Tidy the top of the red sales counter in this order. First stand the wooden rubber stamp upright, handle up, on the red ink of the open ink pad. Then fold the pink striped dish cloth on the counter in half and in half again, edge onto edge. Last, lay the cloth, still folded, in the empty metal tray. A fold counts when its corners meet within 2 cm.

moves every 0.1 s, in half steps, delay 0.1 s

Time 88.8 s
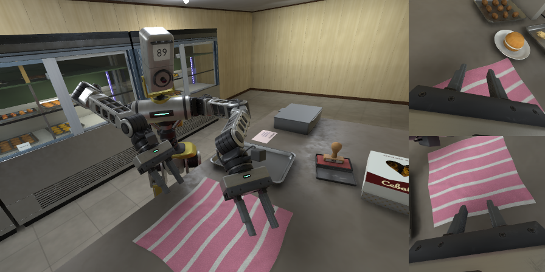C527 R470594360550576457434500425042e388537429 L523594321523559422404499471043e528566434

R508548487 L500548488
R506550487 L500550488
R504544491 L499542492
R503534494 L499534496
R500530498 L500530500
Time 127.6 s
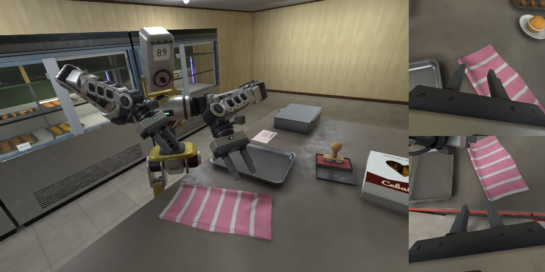C527 R467581396558575470454500411036e371522442 L521590364533566432410500456046e549554455

L462496499496538499500
L461498501496538501500
L461502503496538501500
L461502503496538499500
L463500503496538499500
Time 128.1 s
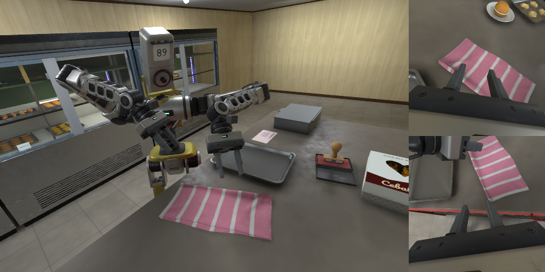C527 R467581396558575470454500411036e371522442 L511590365508563423401499489046e554556460

L460502505496538499500
L462502505496536501500
L469502505498532502500
L479500502498524500500
L487500502498512500500
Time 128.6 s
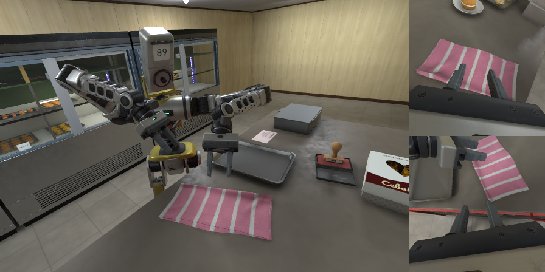C527 R467581396558575470454500411036e371522442 L501590366483561422402499521046e557560464

hold
hold
hold
L497512485e492494488
L492524468
L487536451
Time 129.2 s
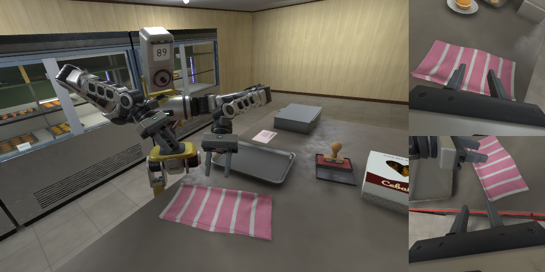C527 R467581396558575470454500411036e371522442 L500591365481560422403500524046e557560463

L484544442500502500500
L482546440
L485542447
L490538464
L495534481500500500500
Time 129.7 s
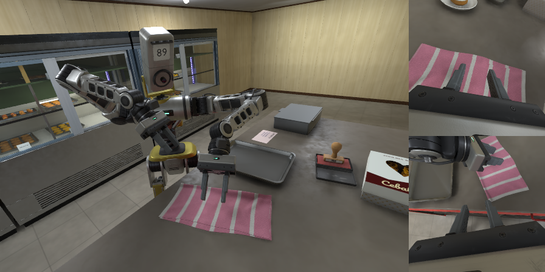C527 R467581395558575470454500411036e371522442 L496602351480560423403500525046e549563452

L497530493
L500526498e497504495
L500518500
hold
hold
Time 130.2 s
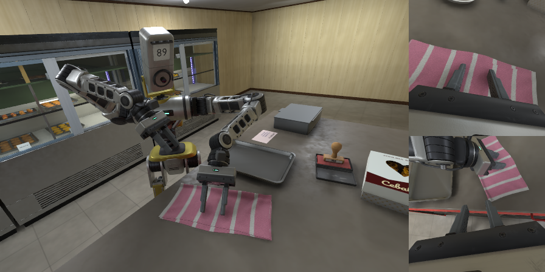C527 R466581396558575470454500411036e371522442 L495608348480560422403500525046e548565449

L500508500502500500492
hold
hold
hold
L500508502502500500490
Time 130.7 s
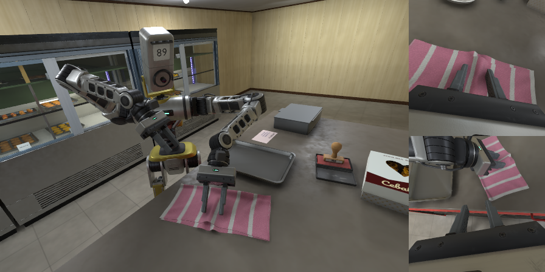C527 R467581396558575470454500411036e371522442 L495608348480559422403500525038e548565449

hold
hold
L502508500502500498490
hold
hold
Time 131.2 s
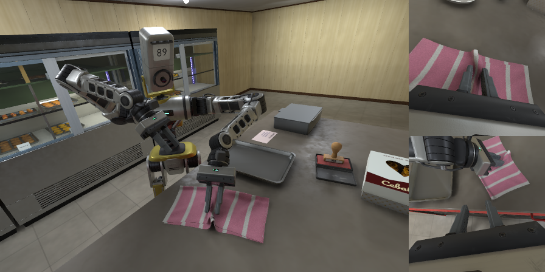C527 R466581396558575470454500411036e371522442 L495608348480559422403500525018e548565449

L502508500502500500491
hold
hold
L500508500502500500495
L500508500502500500495
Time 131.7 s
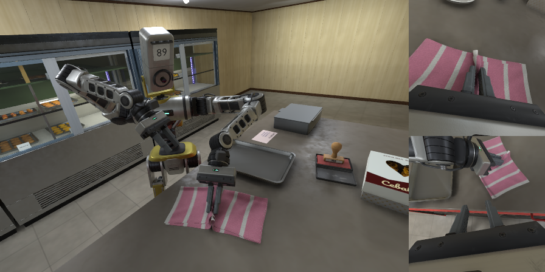C527 R466581396558575470454500411036e371522442 L495608348480559422403500525009e548565449

hold
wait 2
L502508500502498498490
hold
hold
L502508500502500500500
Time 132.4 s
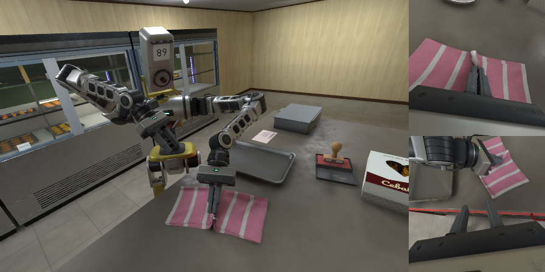C527 R466581396558575470454500411036e371522442 L495608348480559422403500525003e548565449

hold
hold
hold
L502488500
L502466500
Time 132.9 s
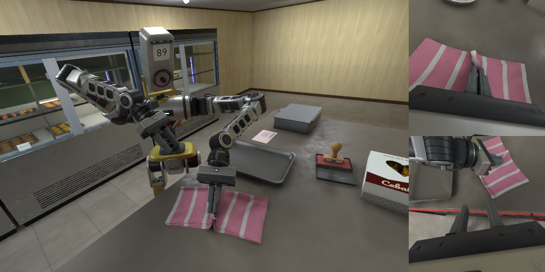C527 R466581396558575470454500411036e371522442 L495608348480559422403500525003e548565449

L500438500
L498422502
L493414503
L491412503e489460504
L485410503
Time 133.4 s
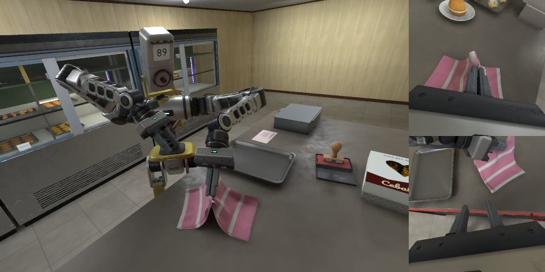C527 R467581396558575470454500411036e371522442 L494590349480560422403499525003e547559450

L483410505
L485426503
L489446502
L494472501
hold
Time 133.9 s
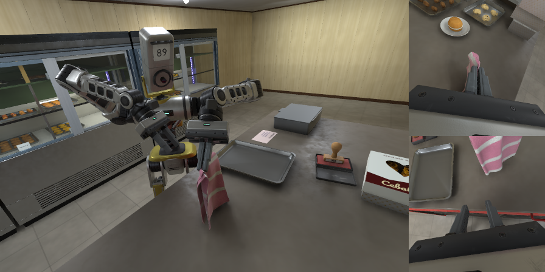C527 R467581396558575470454500411036e371522442 L491571350480560423403500525003e544551450

hold
L500500500
hold
hold
hold
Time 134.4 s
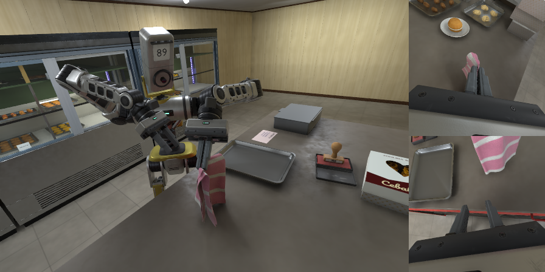C527 R467581396558575470454500411036e371522442 L491571350480560423403500525003e543550450

hold
hold
hold
hold
hold
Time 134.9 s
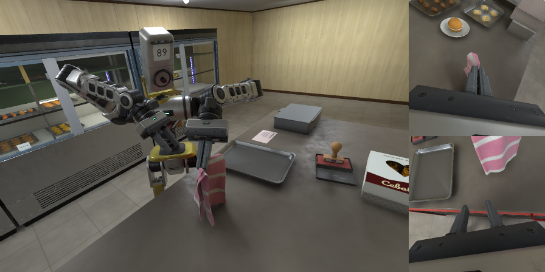C527 R467581396558575470454500411036e371522442 L491571350480560423403500525003e543550450

hold
hold
hold
hold
hold
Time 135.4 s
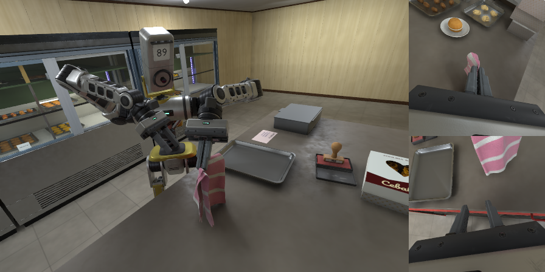C527 R467581396558575470454500411036e371522442 L491571350480560423403500525003e543550450

hold
hold
hold
hold
hold
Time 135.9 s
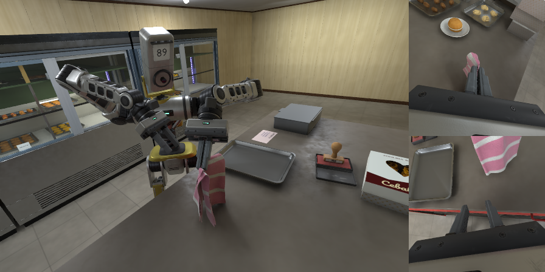C527 R467581396558575470454500411036e371522442 L491571350480560423403500525003e543550450

hold
hold
hold
hold
hold
hold
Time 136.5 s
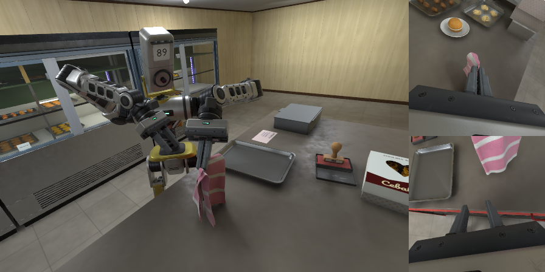C527 R467581396558575470454500411036e371522442 L491571350480560423403500525003e543550450

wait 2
L515514495
L532530490
L549544487
L558548484
L560552482
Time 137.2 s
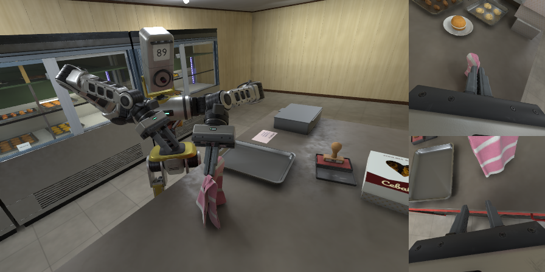C527 R467581395558575470454500411036e371522442 L497576348480560423403500525003e546554451

L562554483e517528507
L564556481e515526507
L564556481
L558556484
L549556487
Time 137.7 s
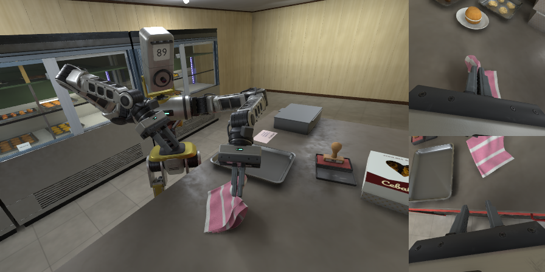C527 R467581396558575470454500411036e371522442 L513591343480560423403500525003e550562453

L539552489
L530548491
L524544492
L521540496500500500511
L513526496
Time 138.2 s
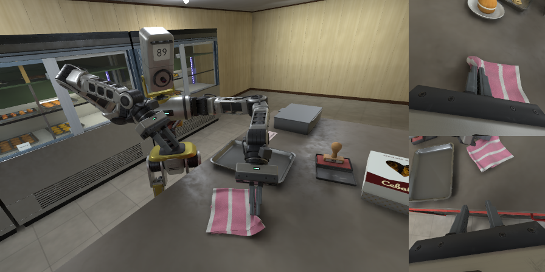C527 R467581396558575470454500411036e371522442 L523604340480560423403500525003e552569453

hold
L498500500
L500500500500500500514
L500500500
hold
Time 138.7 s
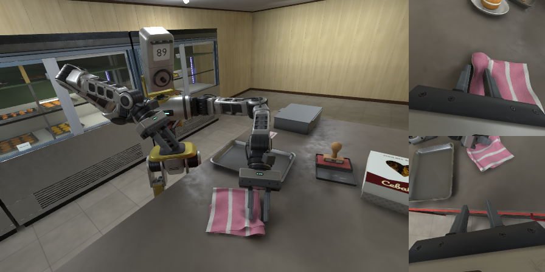C527 R467581396558575470454500411036e371522442 L525607340480560422403500525028e552571452

hold
hold
R478492500500508500500 L500476500500500500505
R453484500500516500500 L495454503502500498523
R431476500498522498500 L469454517511494498500
R417476499498524498500e442484549 L440472528519490495515
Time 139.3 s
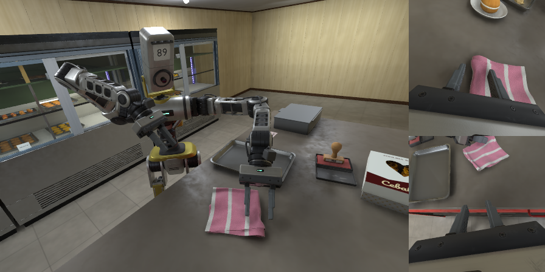C527 R462579395557575467449500414036e368520445 L525603340480560423403500525051e552569453

R411474498498526498500e430500540 L429492532523486494500e475454483
R411474496498528498500e424516529 L436508529521486496500e473462481
R413472497496528497500e420526524 L458524521513492498500
R413474499498528498500e423534521 L480534511
R415472499498526500500e426542517 L495538503502500500500
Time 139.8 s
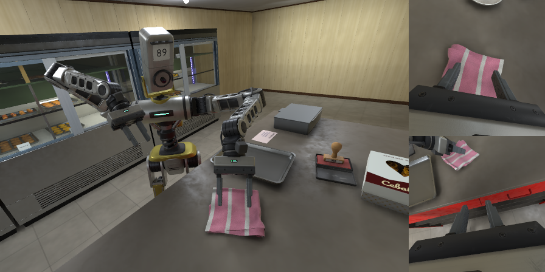C527 R439572395549573452430500428036e350521455 L510601347490573432401500515066e547560449

R415474499498526500500e431548512 L498536500502498500500
R425478499498524498500e443544510 L492522497500488500500
R441484500498518498500e460534509 L485508495500478500500
R468492498500510500500e481518505 L478504496500470500500
R488498498 L478502496500468500500
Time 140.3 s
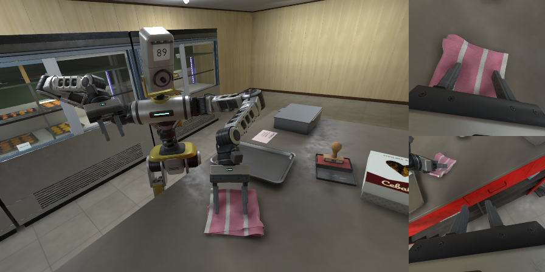C527 R419566395539571441416500445036e333532459 L507608347495573432400499507066e545561447

L477502494500466500500
L479502494500466500500
L476502496500466500500
L478502496502466500500
L478502496502466500500
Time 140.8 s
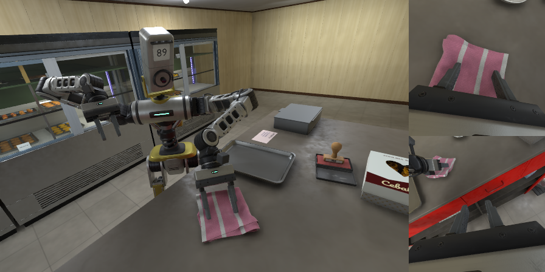C527 R417565395538571441415500447036e332533460 L502608346516573433403499476066e535558440

L476502498500466500500
L476502498500468500500
L476502498502468500500
L478502496502466500500
L476502498500466500500
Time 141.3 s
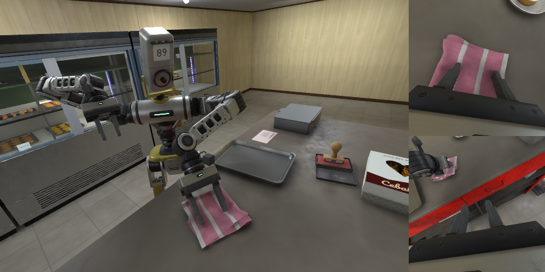C527 R417565395538571441416500447036e332533460 L496608345535573442415499448066e521557433

L476502498500466500500
L476502498500468500500
L476502498500470500500
L478498500500472500500
L486484501500482500500
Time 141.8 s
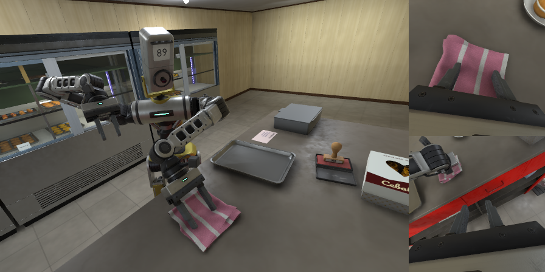C527 R417565395538571441416500446036e332533460 L490608345551573455434499425066e504560427

L498468502500494500492
L514452513498500498500
L526450525497500493481
L540464540494500491500
L548484551492500488492e570460527
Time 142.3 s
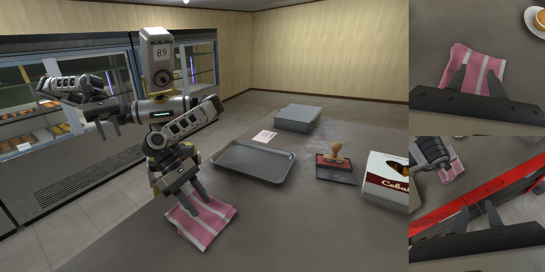C527 R417565395538571441416500446036e332533460 L490600347556572458440500420042e502556428

L544494547492500490500
L532496534495500493500
L515498517499500496500
L505500505
hold
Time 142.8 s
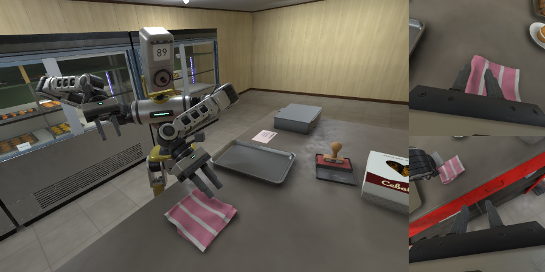C527 R417565395538571441416500446036e332533460 L499597357561565454440500420034e515549433

hold
L507516495500500500497
L512532490500500500496
L514538488
L512534492
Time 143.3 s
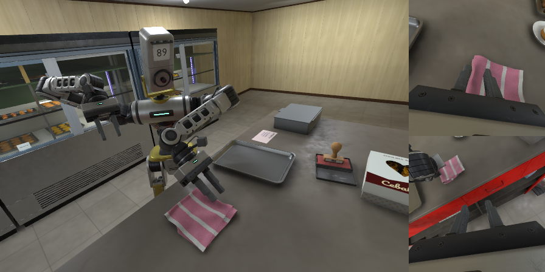C527 R417565395538571441416500446036e332533460 L501601356561565454440500420030e516551433

L507530497
L502526500
L500516500
hold
hold
